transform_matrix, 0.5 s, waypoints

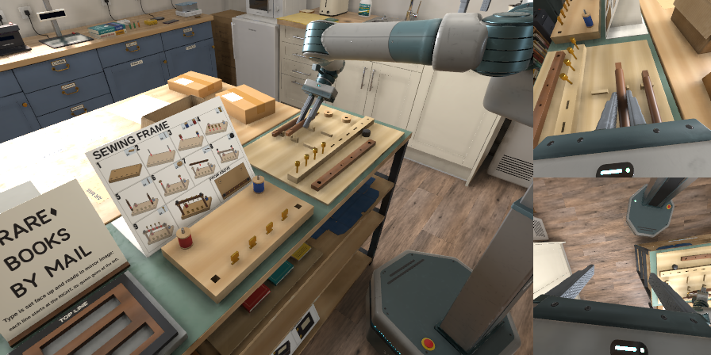R 438 -281 429, 0 0 -100, 0 100 0, 128. L 619 317 70, -19 67 -72, 95 30 3, 20. Base. Camera -259 1015 679, 67 -41 -62, -53 -85 -2
right matrix: -1.000 0.000 -0.003 0.438 0.000 1.000 0.001 -0.281 0.003 0.001 -1.000 0.429; gripper: 0.128
left matrix: -0.237 0.954 -0.185 0.619 0.684 0.299 0.666 0.317 0.690 0.031 -0.723 0.070; gripper: 0.020
base: 0.000 0.000 0.000

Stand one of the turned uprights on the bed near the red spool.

right matrix: -1.000 0.000 -0.002 0.437 0.000 1.000 -0.001 -0.279 0.002 -0.001 -1.000 0.430
left matrix: -0.662 0.747 -0.058 0.505 0.644 0.607 0.465 0.463 0.383 0.270 -0.883 0.139; gripper: 0.000
